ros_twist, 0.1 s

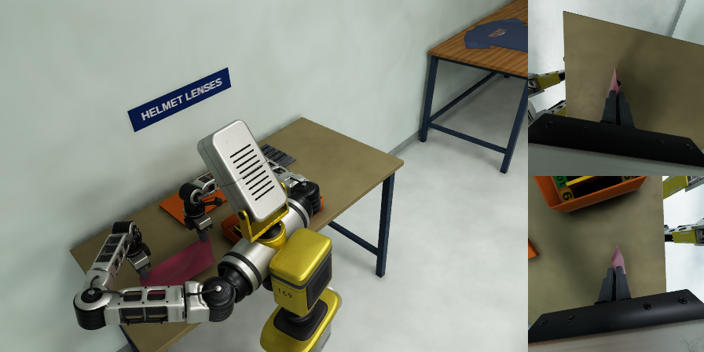R 375 -32 161, 1 0 -100, -97 26 -1, 3. L 438 197 159, 1 0 -100, 97 -26 1, 3. Base. Camera -509 626 1215, 52 -61 -61, -81 -58 -11

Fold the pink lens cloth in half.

right_twist: {linear: {x: 0.110, y: -0.027, z: -0.117}, angular: {x: 0.00, y: 0.00, z: 0.00}}
right_gripper: {position: 0.006}
left_twist: {linear: {x: 0.110, y: -0.025, z: -0.113}, angular: {x: 0.00, y: 0.00, z: 0.00}}
left_gripper: {position: 0.006}
cmd_vel: {linear: {x: 0.000, y: 0.000}, angular: {z: 0.00}}
